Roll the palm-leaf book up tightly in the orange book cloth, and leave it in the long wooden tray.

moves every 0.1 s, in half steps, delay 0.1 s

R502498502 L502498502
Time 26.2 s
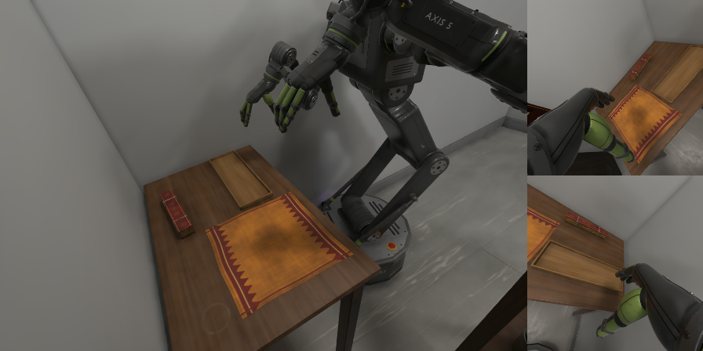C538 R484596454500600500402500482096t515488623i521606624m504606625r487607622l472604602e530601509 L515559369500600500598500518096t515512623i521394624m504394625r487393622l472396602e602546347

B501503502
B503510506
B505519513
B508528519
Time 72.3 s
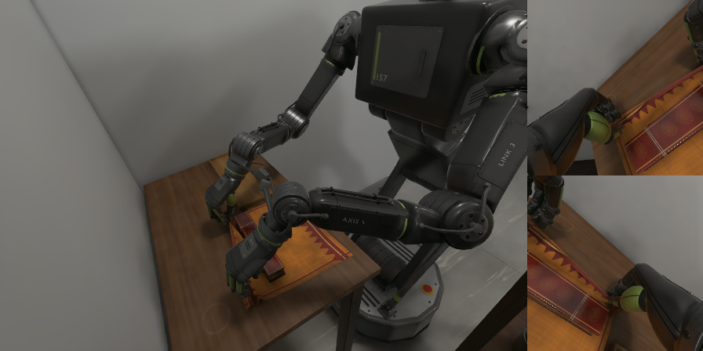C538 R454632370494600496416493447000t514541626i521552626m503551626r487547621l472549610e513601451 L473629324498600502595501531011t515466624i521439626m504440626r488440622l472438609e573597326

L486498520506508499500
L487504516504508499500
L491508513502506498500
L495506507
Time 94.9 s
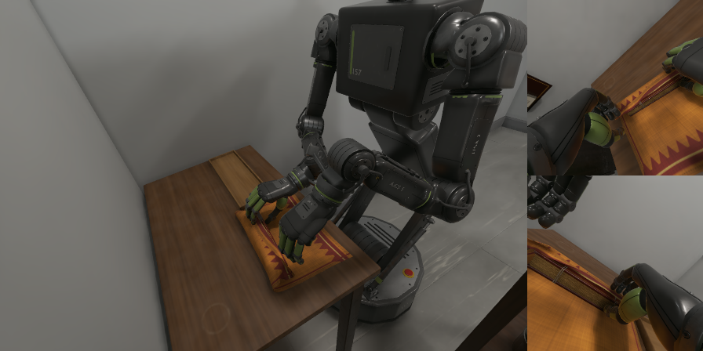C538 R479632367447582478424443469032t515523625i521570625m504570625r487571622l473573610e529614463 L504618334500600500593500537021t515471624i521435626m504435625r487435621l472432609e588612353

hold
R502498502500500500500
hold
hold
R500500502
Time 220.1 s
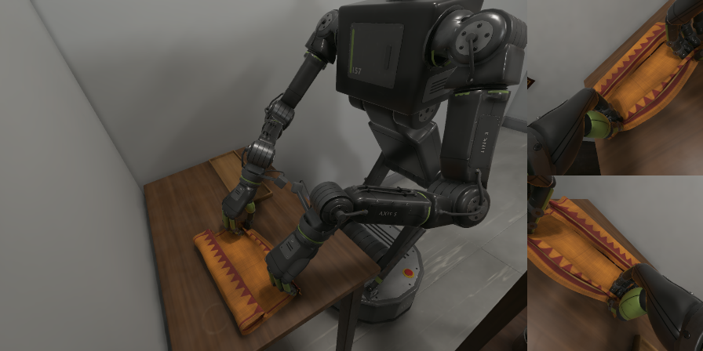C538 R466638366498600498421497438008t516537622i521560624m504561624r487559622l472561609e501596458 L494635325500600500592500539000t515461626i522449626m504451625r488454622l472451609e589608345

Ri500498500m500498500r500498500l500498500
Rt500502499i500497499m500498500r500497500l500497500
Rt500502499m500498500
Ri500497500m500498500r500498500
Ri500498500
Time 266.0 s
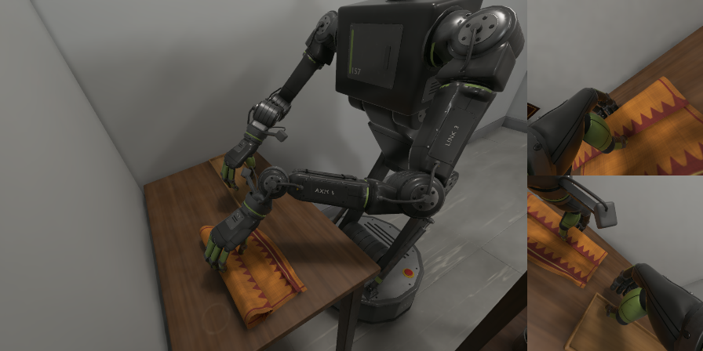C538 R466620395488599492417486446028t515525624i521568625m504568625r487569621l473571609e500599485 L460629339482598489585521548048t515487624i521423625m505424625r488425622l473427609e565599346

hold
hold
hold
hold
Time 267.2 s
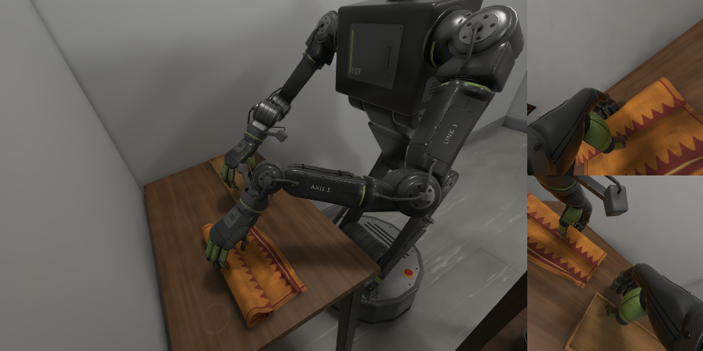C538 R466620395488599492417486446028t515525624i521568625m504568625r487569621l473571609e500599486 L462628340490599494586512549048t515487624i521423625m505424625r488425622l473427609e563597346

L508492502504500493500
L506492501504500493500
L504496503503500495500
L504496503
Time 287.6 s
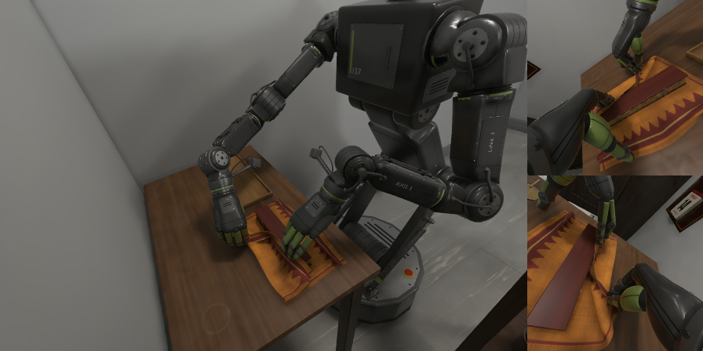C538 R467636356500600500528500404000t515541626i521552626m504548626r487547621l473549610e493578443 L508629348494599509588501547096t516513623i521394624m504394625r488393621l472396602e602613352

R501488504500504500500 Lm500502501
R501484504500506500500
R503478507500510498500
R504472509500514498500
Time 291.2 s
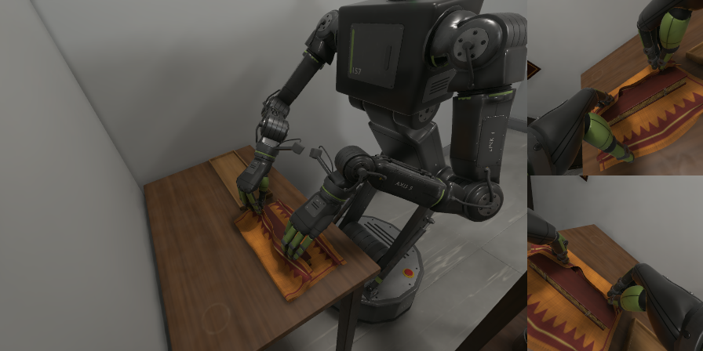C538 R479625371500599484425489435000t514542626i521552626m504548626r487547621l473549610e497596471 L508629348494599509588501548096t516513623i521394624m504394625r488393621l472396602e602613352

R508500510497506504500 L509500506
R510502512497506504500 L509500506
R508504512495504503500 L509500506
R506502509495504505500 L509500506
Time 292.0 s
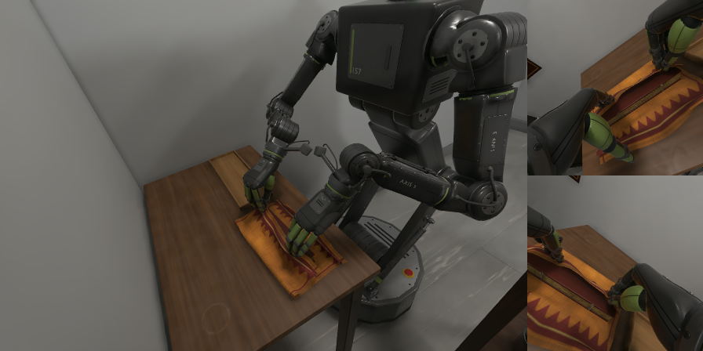C538 R482626375493598479421482441000t514542626i521552626m504548626r487547621l473549610e501600475 L511629349494599509588501547096t516513623i521394624m504392625r488393621l472396602e604613353

R507506505497502504500 L507500505
R505504507 L505502503m500505500
R503502505
L504500503
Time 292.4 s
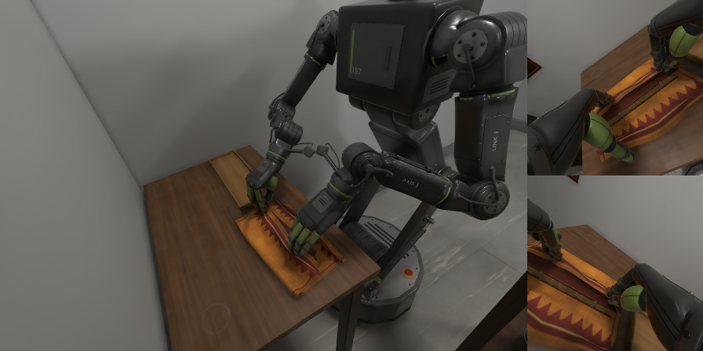C538 R483628376491597478421479442000t514542626i521552626m504548626r487547621l473549610e503601477 L512629350494599509588501547096t516513623i521394624m504394625r488393621l472396602e606613354

Lm500504501
hold
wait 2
L502494502500500500500
L500490502m500503501
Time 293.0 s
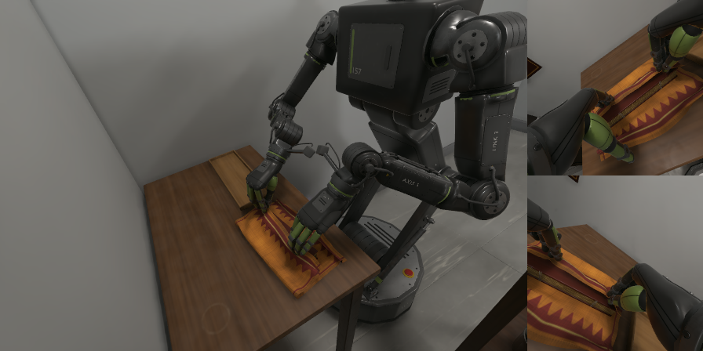C538 R483628376491597478421479442000t514542626i521552626m504548626r487547621l473549610e503601477 L512629350494599509588501547096t516513623i521394624m504394625r488393621l472396602e606613354

L498484500500500502500
L498482500m500498500
Lm500497499
hold
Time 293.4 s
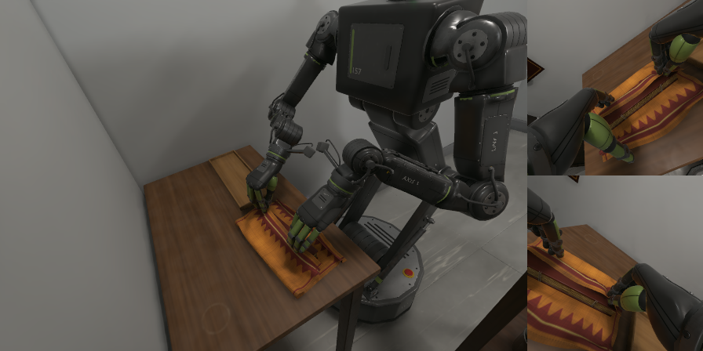C538 R483628376491597478421479442000t514542626i521552626m504548626r487547621l473549610e503601477 L512626350493599509588502547096t516513623i521394624m504396626r488393621l472396602e605613353

hold
Lm500499500
hold
hold
L500498502
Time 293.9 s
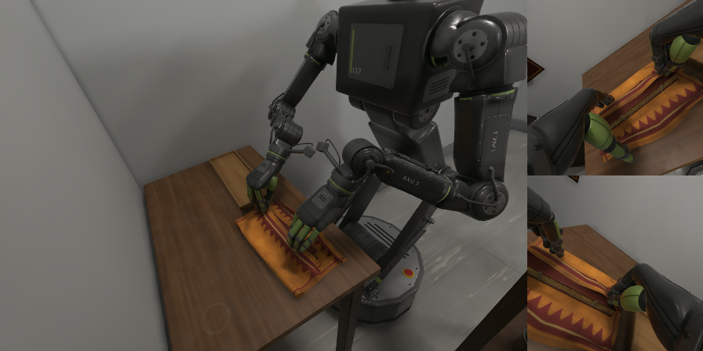C538 R483628376491597478421479442000t514542626i521552626m504548626r487547621l473549610e503601477 L512626350493599509588502547096t516513623i521394624m504394625r488393621l472396602e605613353

hold
R502498502
hold
Lt499489501i500505501m500507500r500506500l500504502
L500498502500500502500t499483501i500512501m500513500r500512500l500509505
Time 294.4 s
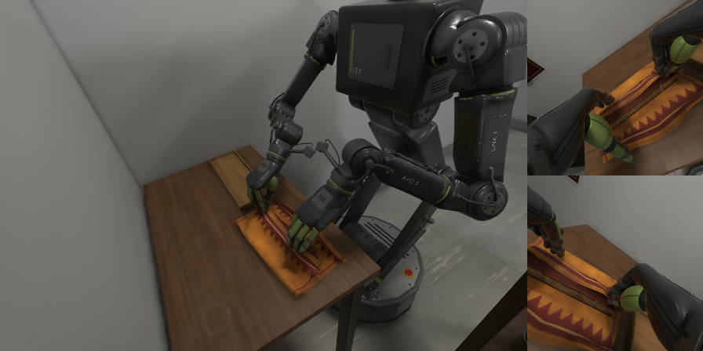C538 R483628376491597478421479442000t514542626i521552626m504548626r487547621l473549610e503602477 L512626350493599509588502547096t516513623i521394624m504394625r488393621l472396602e605613353

L498498500499500504500i500514501m500512500r500512500l500508504
L494498499498500508500t500487500i500512500m500512500r500512500l500506503
L491498496498498512500t500486500i500512500m500512500r500512500l500508503
L491498496497498514500t500485500i500512500m500512500r500512500l500508502
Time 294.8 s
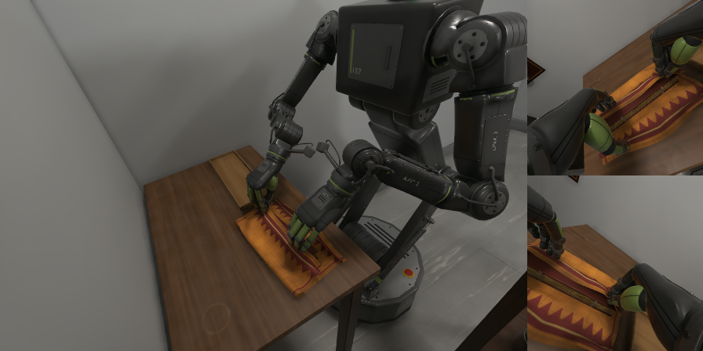C538 R483628376491597478421479442000t514542626i521552626m504548626r487547621l473549610e503602477 L511626350490599508588505547072t515495624i521408625m504407625r488407621l472404607e606613353

L493498496495500513500t500493500i500512500m500512500r500512500l500510502
L491500496495500515500t500496500i500510500m500511500r500511500l500513500
L491500496495500515500t500498500i500505500m500505500r500505500l500507500
L491500496495500513500i501503500m500504500r500504500l500504500
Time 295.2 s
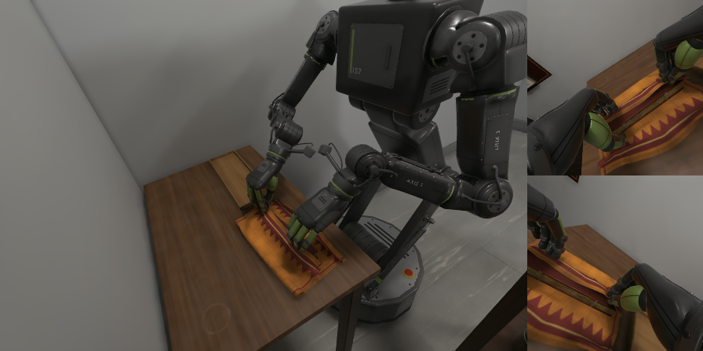C538 R483628376491597478421479442000t514542626i521552626m504548626r487547621l473549610e503602477 L508626348480598505587515548045t515483624i520423625m504422625r488422622l472417609e609614355

L491500494493500515500t500501500m500501500l500502500
L493504496491498515500t501497500i500503500m500502500e519500506
L496508499493498513500t500501500i499500500m500499500
L498512500494500511500t500495500i500502500m500501500
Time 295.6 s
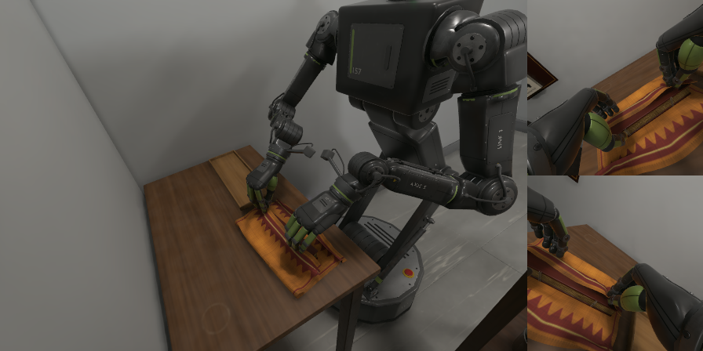C538 R483628376491597478421479442000t514542626i521552626m504548626r487547621l473549610e503602477 L505627347469595500584527547041t515482624i521426625m504426625r488425622l472422609e613614357

L498512500495502507500t500499500i500499500m500500501
L498510502497500505500m500501500
L500508500t500501500
L502504500
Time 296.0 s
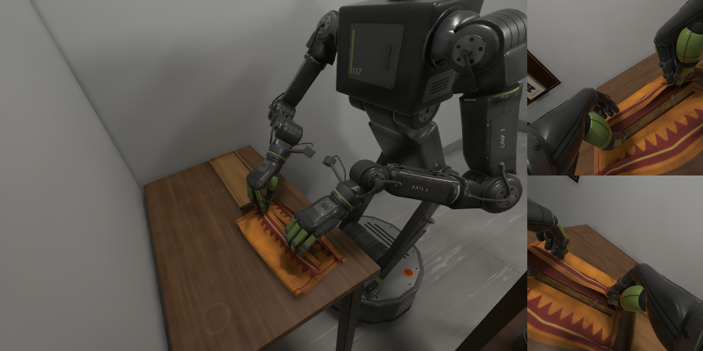C538 R483628376491597478421479442000t514542626i521552626m504548626r487547621l473549610e503602477 L504630347464593497582534546038t515479624i521426625m504426626r488425622l472423609e616614358

L500502502
L500500502
hold
hold
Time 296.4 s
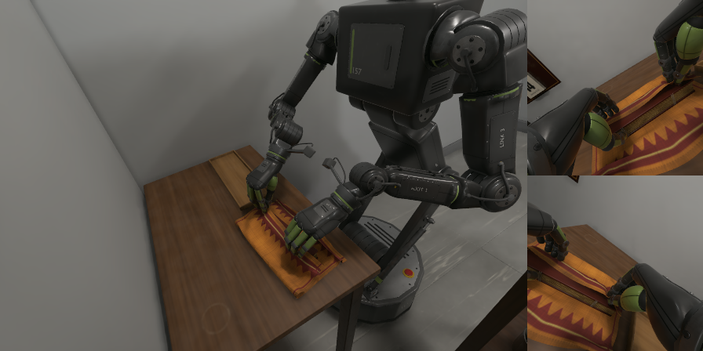C538 R483628376491597478421479442000t514542626i521552626m504548626r487547621l473549610e503602477 L504631346463593497582534546039t515480624i521426625m504426625r488425622l472423609e616614359

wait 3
L502496500t500495500i500505500m500505500r500505500l500505500
L500494500
L498494500i500505500m500505500r500505500l500505500
L498496500t500499500i500501500m500501500r500506500l500506500
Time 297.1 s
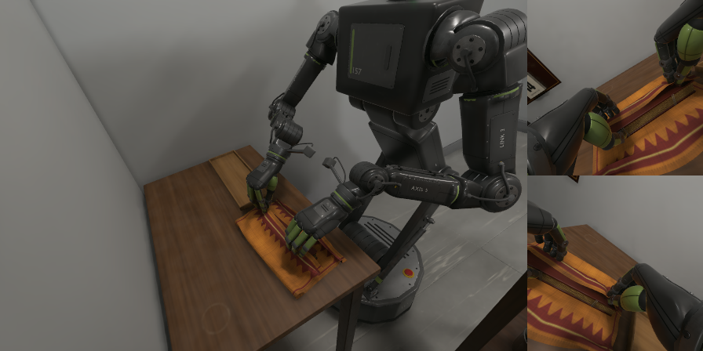C538 R483628376491597478421479442000t514542626i521552626m504548626r487547621l473549610e503602477 L504630346463593497582534546033t515478624i521430625m504430625r488430622l472427609e616614359

L496498499t500495499i500503499m500501499r500506500l500506500
L495498497t501491498i500504499m500502499
L495498497i500504499
L495498497
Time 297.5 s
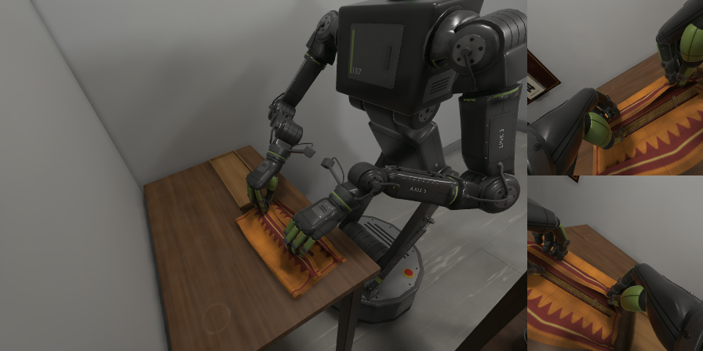C538 R483628376491597478421479442000t514542626i521552626m504548626r487547621l473549610e503602477 L503630345463593497582534546023t516471623i521434624m504432624r488436622l472433609e615614358

L494498499t500497500r500501500l501502500
L492498500i500501500m500501500r500502500
L494498499
L494498499t500498499i500501500m500502500l500501500
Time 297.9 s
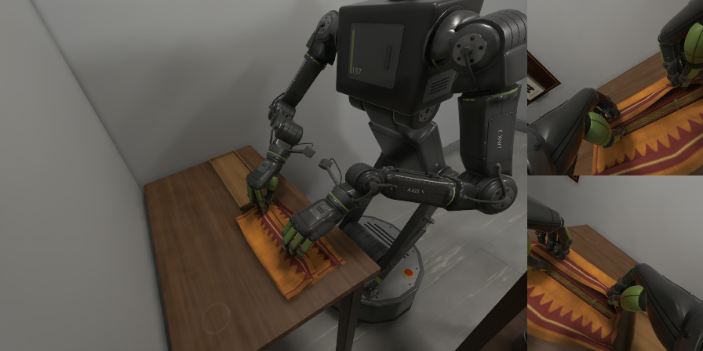C538 R483628376491597478421479442000t514542626i521552626m504548626r487547621l473549610e503602477 L501630345463593497582534546020t515470623i521435624m504433624r488437622l473435609e613614358

Lt500497499i500502500r500502500l500501500
hold
Ll500501500
Lm500501500l500501500
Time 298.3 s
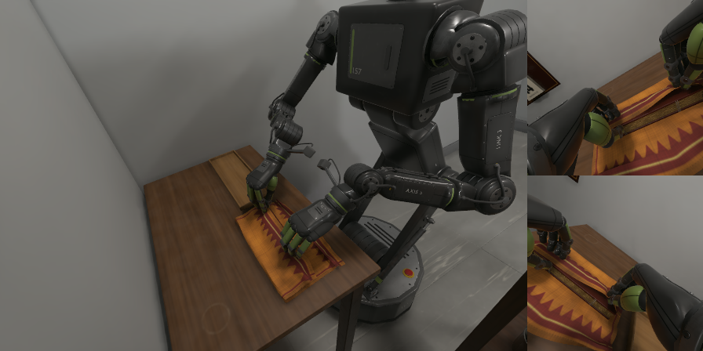C538 R483628376491597478421479442000t514542626i521552626m504548626r487547621l473549610e503602477 L501630344463593497582534546017t515468623i521437624m504435624r488438622l473436609e612614357

Lr500502500
Ll500501500
Lt500501501
Lt500502501i500499501m500500501
Lt500503501
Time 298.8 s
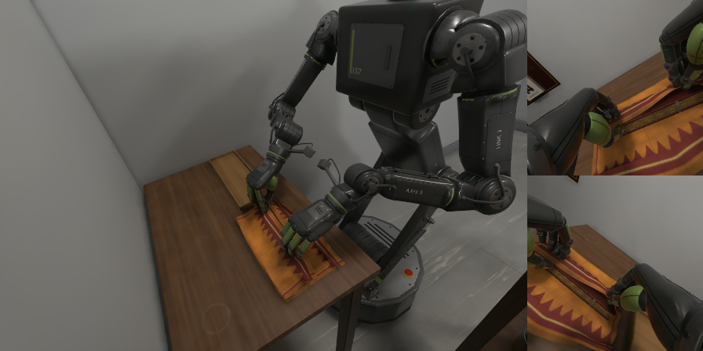C538 R483628376491597478421479442000t514542626i521552626m504548626r487547621l473549610e503602477 L501630345463593497582534546016t515468623i521437624m504436624r488438622l473437609e612614357

R504500503t502512496i499493497m500499498r500504501l499504500 L502498502r500502500l500501500
R505500503t501499498i500503499m500508499r500508500l499510500 L502494502t500504501i500497500m500498500r500497499l500494500
R509498504t501490499i500512500m500512500r500512500l498514500 L502490502502500498500r500496499
R500498502t501488499i499513501m501513500l500512500 L502498500500500500500r500493499l500494500
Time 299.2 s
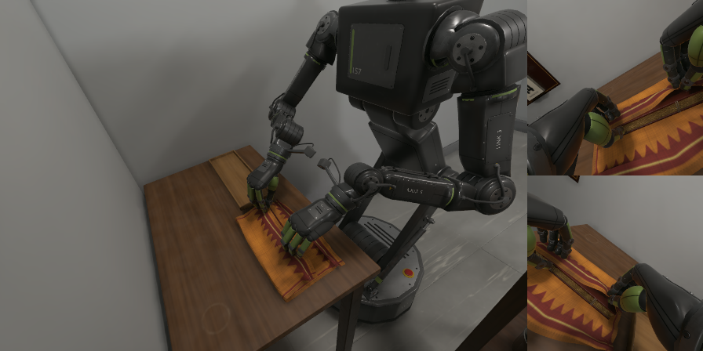C538 R483628376491597478421479442000t514542625i522554626m503552625r487552622l472555610e503602477 L501629345464593497582533546021t515471624i521435625m504435625r488438622l472435609e612614358

Rt500488500i499509500r500509500l501506500 Lr500496500
Rt500495500i500502499l501504500
Rm500501500
Ri500499500 L500498502
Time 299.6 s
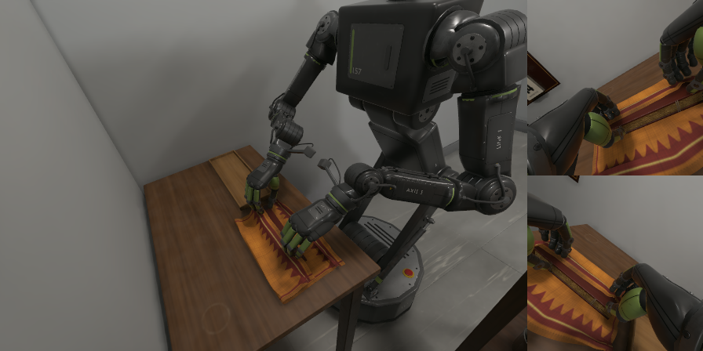C538 R483628376491597478421479442018t515531624i521563625m504563625r487562621l472564610e503602477 L501630345464593497582534546024t515473624i521434625m504434625r488433621l472431609e612614357

hold
hold
hold
R504494503 L500490502
R504492503 L500484502501500496500
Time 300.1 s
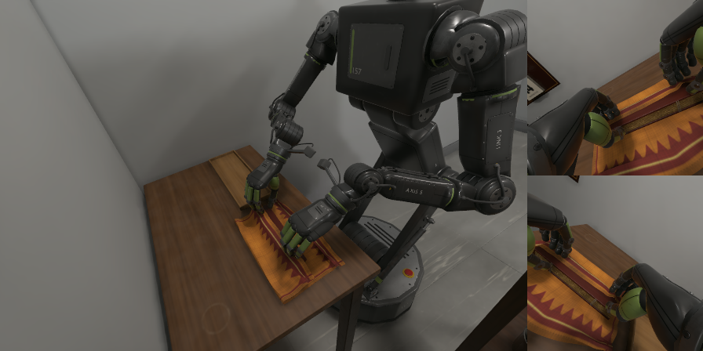C538 R483628376491597478421479442018t515530624i521563626m504563625r487563621l472566610e503602477 L501630345464593497582534546024t515473624i521434625m504434625r488433621l472431609e612614357

R504486501498504498500 L500482498505502493500
R502484498499506496500 L499482496508502491500
R502488498501504496500 L501488496
hold
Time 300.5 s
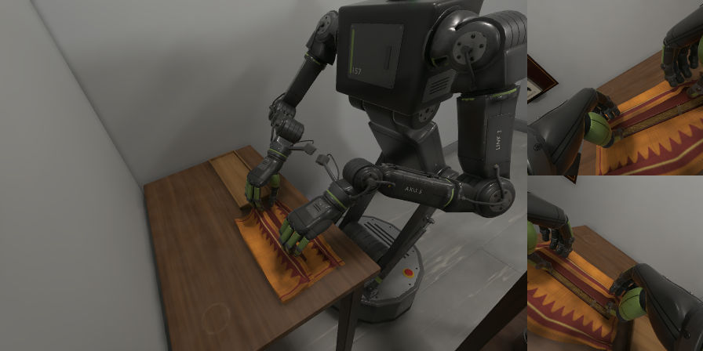C538 R484626376492597478419480444018t515530624i521563626m504563625r487563621l472566610e503602476 L501627344468595501584528546024t515473624i521434625m504434625r488433621l472431609e609613354

L502496502
hold
Rt500494500i500506500m500506500r500506500l500506500 Lt500506500i500494500m500494500r500494500l500494500
R498498500498502500500t500483500i500518500m500518500r500514500l500515500 L498498500500502498500t500518500i500482500m500484500r500484500l500482500
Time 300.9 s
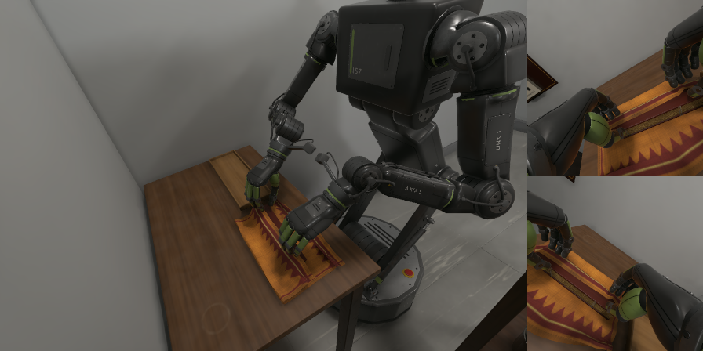C538 R484626376492597478419481445018t515530624i521563626m504563625r487563621l472566610e503602475 L501626344468595501584528546024t515473624i521434625m504434625r488433621l472431609e609613354

R496498497498504498500t500477500i500523500r500520501l499522500 L496498497503502496500t500519500i500481500m500484500r500485501l500482500
R497498495499506494500m500516500l500517499 L495498493505502493500m500486500r500486500
R497498493500508492500m500509500r500512500 L494498491508502491500
R498498491498510489500l501502499 L492496490508504491500l500498500
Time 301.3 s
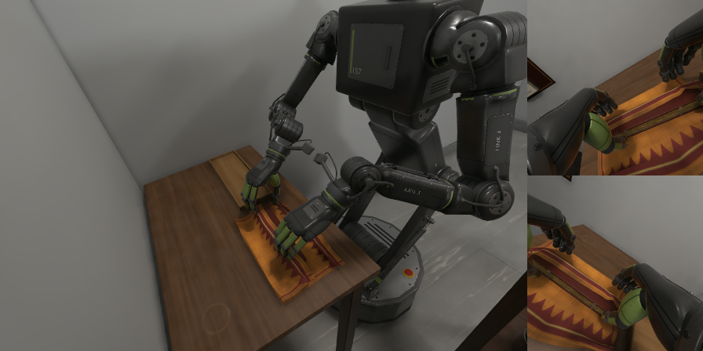C538 R483626375494597478417483447057t515510625i521584626m504581626r487581622l471587610e504602474 L500626343471596504586524546059t515491624i521415625m504417625r488417622l472413609e607612352

R496498491498512489500 L491496492510504492500t500501500
R497502493499512494500 L489496492510502490500
R499506494499512496500 L491500492508502489500
R500512498498508498500 L495506495505502495500
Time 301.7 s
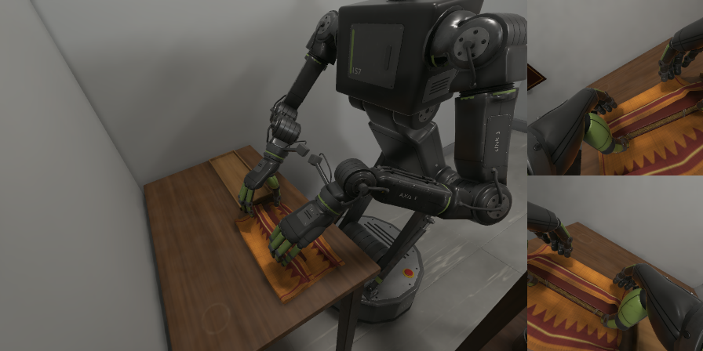C538 R482626372499597477411489455065t515507624i521587626m504586626r487587622l472589609e506603469 L498626341479597512588513545064t515493624i521414625m504414625r488413621l472411609e600610347

R502514500498504500500 L500514498
R502516502500504500500 L502518500
R502516502 L502516502
R502516502 L502514502
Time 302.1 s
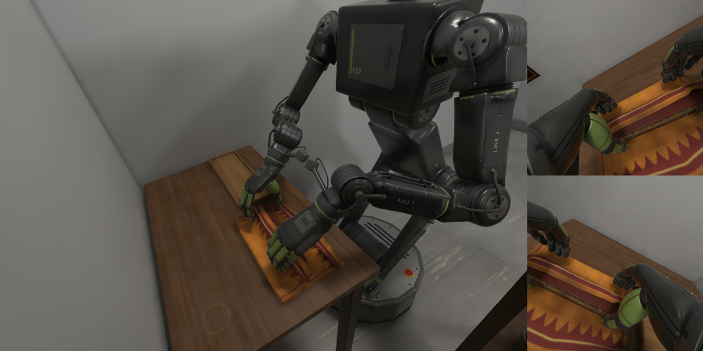C538 R482630372499597477409489459065t515507624i521587626m504586626r487587622l472589609e507604469 L497629340481597514589511545064t515493624i521414625m504414625r488413621l472411609e600610347

R502516502 L502514502
R500512500 L502510502
R500506500 L500508502
R502502502 L500504502
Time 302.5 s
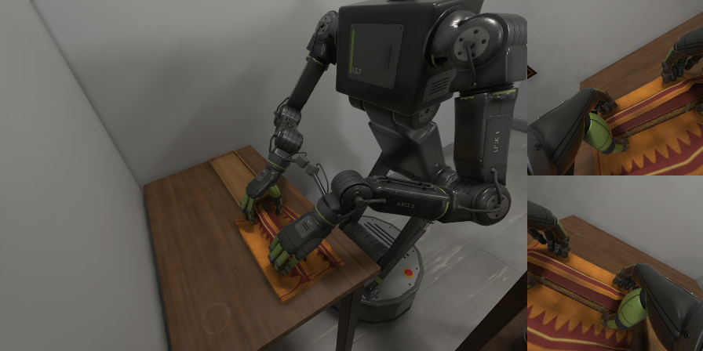C538 R482633372499597477409489459065t515507624i521587626m504586626r487587622l472589609e508604469 L498632340481597514589511545064t515493624i521414625m504414625r488413621l472411609e601611348

hold
R502500502 L502500502
hold
hold
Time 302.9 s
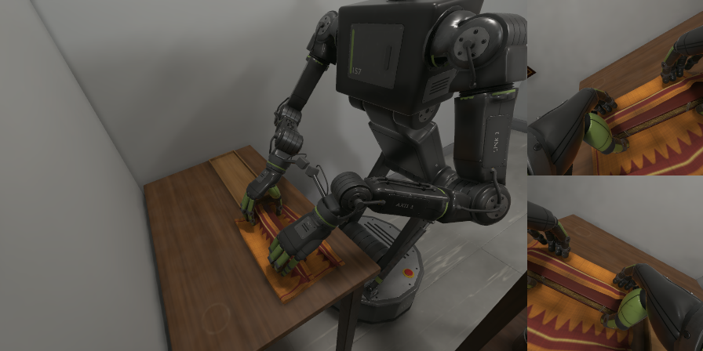C538 R482634372499597477409489459065t515507624i521587626m504586626r487587622l472589609e508605469 L497633340481597514589511545064t515493624i521414625m504414625r488413621l472411609e602611348

hold
R502500502t500513500i500489500m500488500r500488500l500487500 L502500502t500488500i500513500m500512500r500512500l500510500
R502502502 L502502502
R502502502t500512500i500489500r500489500 L502502502t500488500m500511500r500511500l500509499
Rt500497500i500495500 Lt500497500i500501500m500500499r500505500l500506499
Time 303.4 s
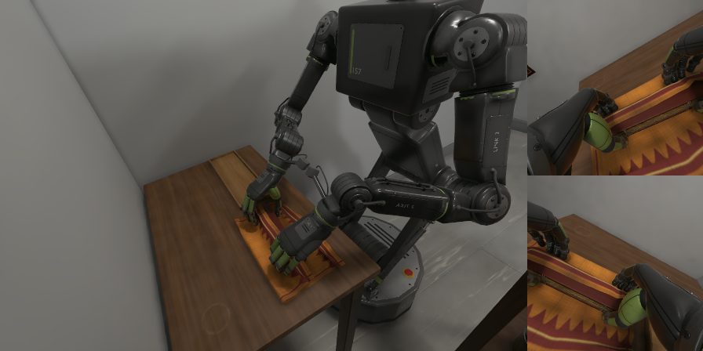C538 R483635372499597477409489459048t515515625i521579626m504577626r487579622l472578609e509605470 L497634340481597514589511545047t515485625i521423625m504422625r488422622l472420610e602611348

Rt500502499m500498499r500494500l500496500 Lt501492499i500503500m500501500r500505500l500505500
Rt500508499i500495499m500496499r500494500l500496500 Lt501486498i500506499m500502499l500504500
Rt501515498i500494499m500496499l500496500 Lm500504500
Rt501515498i500494498m500496499 Lt501485498i500507499r500505500l500503500
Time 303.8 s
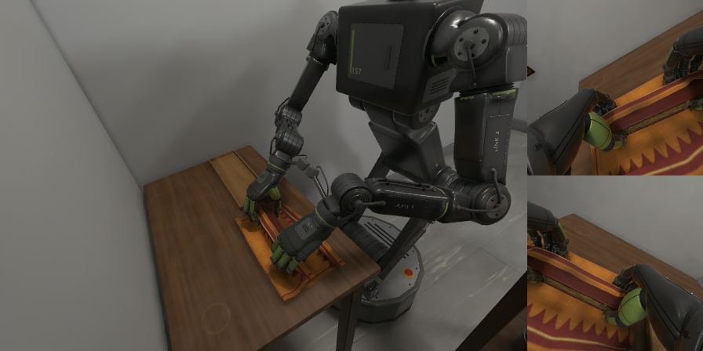C538 R483635372499597477409489459044t515515624i521574626m504574625r487573622l472573609e509605470 L498634340481597514589511545043t515484625i521425625m504425625r488425622l472426609e602611348

Ri500494499m500496499r500496499l500498500 Lm500504499
Rt501515498 Lm500504499r500506499
Lr500504499
hold
Ri500493499 Lt501484497i500507499l501501500
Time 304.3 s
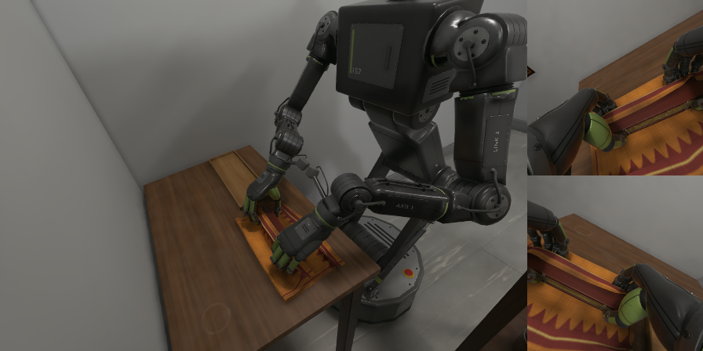C538 R483635372499597477409489459043t515515624i521573625m504573625r487573622l472572609e509605470 L497634340481597514589511545043t515484625i521426625m504425625r487425622l472428609e602611348

Lr500503499
hold
Rm500496499
Lr500503499
hold
Rl501498500
Lr500502499
L500496502
R500496502r501497499 L500494502
R498492500 L500492502r500502500
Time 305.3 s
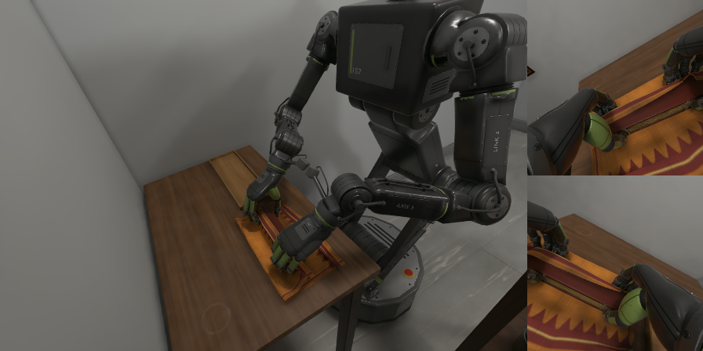C538 R483635372499597477409489459043t515515624i521573625m504573625r487572622l472571609e509605470 L497634340481597514589511545043t515483624i521426625m504425625r487425621l472428609e602611348

R498486500t500516498m500496499 L498486500500500500500r500501500
R498482500e489492496 L498480500
R498478500r500498499 L496476499r500502500
R496476499 L494474499
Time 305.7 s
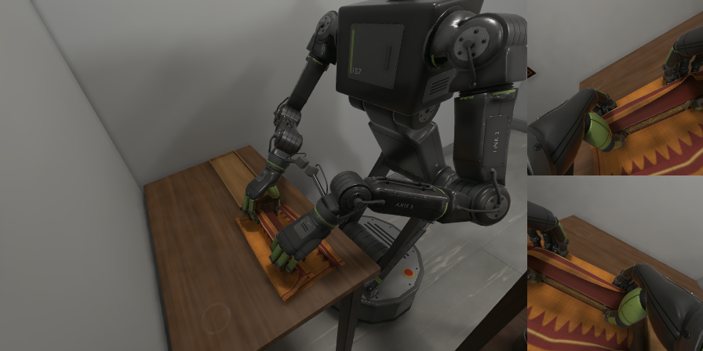C538 R482633372499597477409489459043t515515625i521573625m504573625r488572622l472571609e507604469 L497632340481597514589511545043t515483624i521426625m504425625r487425622l472428609e601611347

R492472498t500515498i500494499 L492470498
R492470498r500499500 L492470498500498500500
R491470496t500514498 L491468496
R489470496 L491468496
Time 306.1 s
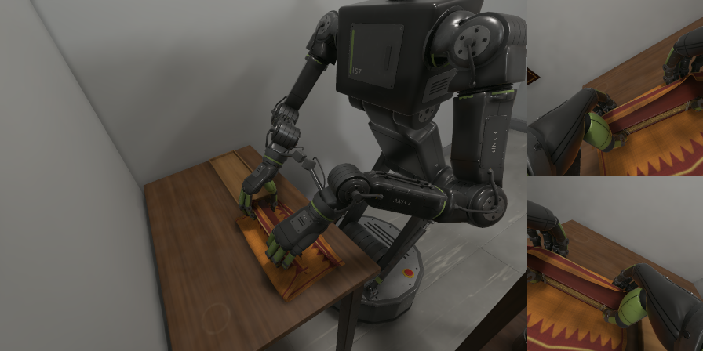C538 R480627371499597477409489459043t515515625i521573625m504573625r487572621l472571609e505602468 L495626339481597514589511545043t514483624i521426625m504425625r487425622l472428609e597610346

R487466495500498500500i500495499 L489466496
R489466494 L487468495500498500500
R487466493 L487466495
R483470493i500494499 L487468495500498500500
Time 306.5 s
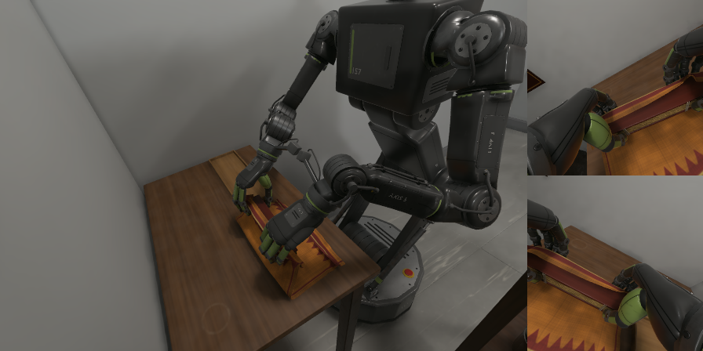C538 R478621369499597477410489458043t515515625i521573625m504573625r487572622l472571609e503600465 L493620337481597514588511546043t514483624i521426625m504425625r487425622l472428609e593608344

R482476490t500515498 L485474493
R482480490500498500500 L483480493
R481486492 L483486493500498500500
R479492492 L481496494
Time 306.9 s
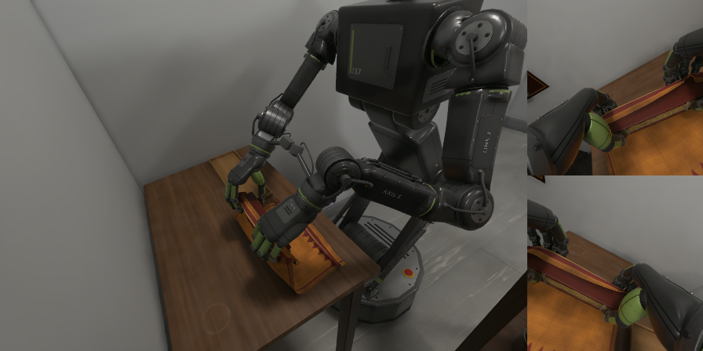C538 R473615366500597477410490457043t515515625i521573625m504573625r487573622l472571609e500596461 L488614335481597514588511547043t515483624i521426625m504425625r487425622l472428609e586606342

R478502489e489488492 L479502492
R476506487498498502500 L478506489
R476508487 L475508491500498502500
R476510489 L475510491
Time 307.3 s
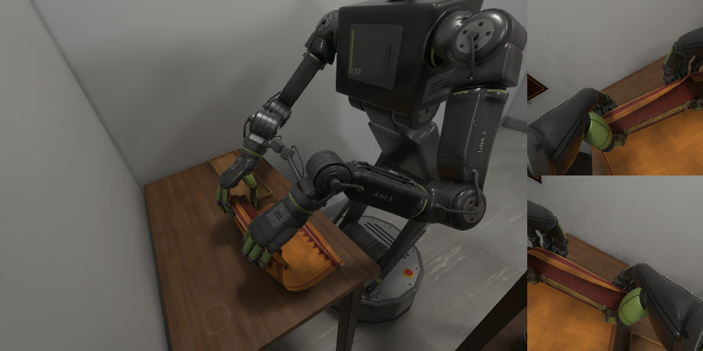C538 R468616364500597477411489456043t515515625i521573625m504573625r487573622l472571609e498594460 L484615333481597514588510547043t515483624i521426625m504425625r487425622l472428609e583605342

R478512489 L479512492
R481512492500500500500 L481512492
R485514495 L483514495498498500500
R487518495 L487520495
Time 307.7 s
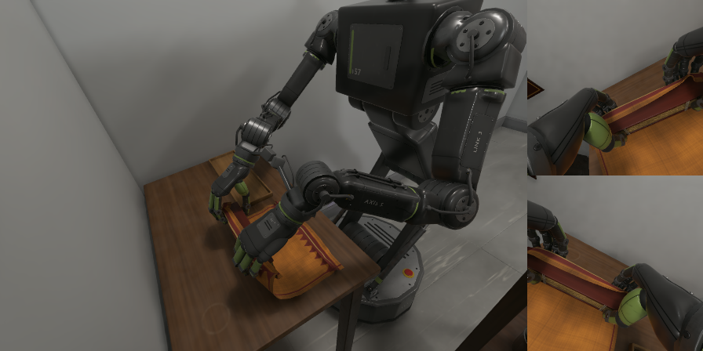C538 R462620361500597477411490456043t515515625i521573625m504573625r487573622l472571609e498593458 L478619330481597513587511548043t515483624i521426625m504425625r487425622l472428609e579604343

R489522496 L489524496
R489526494 L489524496
R489524494 L489524496
R491522496 L491522496
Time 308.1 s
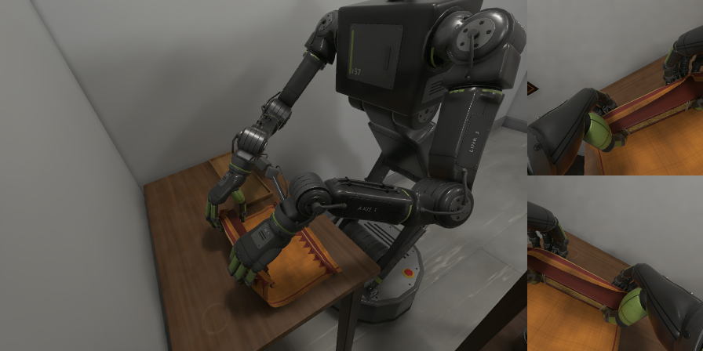C538 R460625360500597477411490456043t515515625i521573625m504573625r487573622l472571609e499593457 L476624329481597513587511548043t515483624i521426625m504425625r487425622l472428609e578604343

R492520498 L491520496
R492516498 L491516496
R492512498 L493512496
R494510499 L494510499
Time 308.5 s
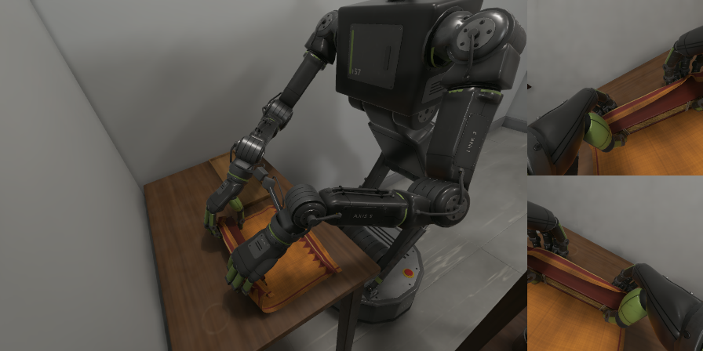C538 R457630358500597477411490456043t515515625i521573625m504573625r487573622l472571609e500594455 L473629327481597513587511548043t514483624i521426625m504425625r487425622l472428609e577604344

R494508501 L496508499
R496506501 L498504502
L500502502
R500498502
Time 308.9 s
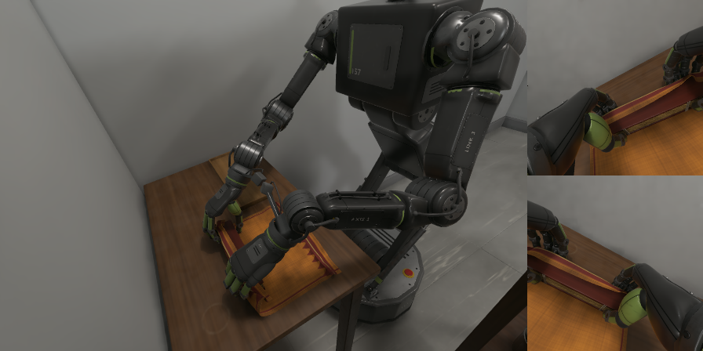C538 R456633358500597477411490456043t515515625i521573625m504573625r487573622l472571609e500594454 L472632327481597513587511548043t515483624i521426625m504425625r487425622l472428609e576604345

R500498502
hold
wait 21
R500498502 L500498500
R500500502 L500500500
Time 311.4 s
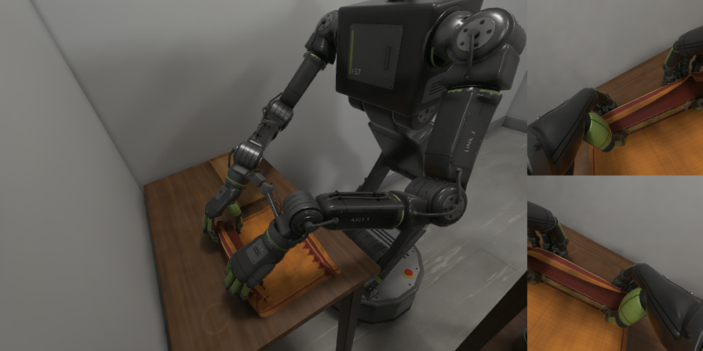C538 R456633358500597477411489456043t515515625i521573625m504573625r487573622l472571609e500594454 L472632327481597513587511548043t515483624i521426625m504425625r487425622l472428609e576604345

R498500502 L498500500
R496502501 L498502500
R496502499 L498502500
R496502499 L498502500
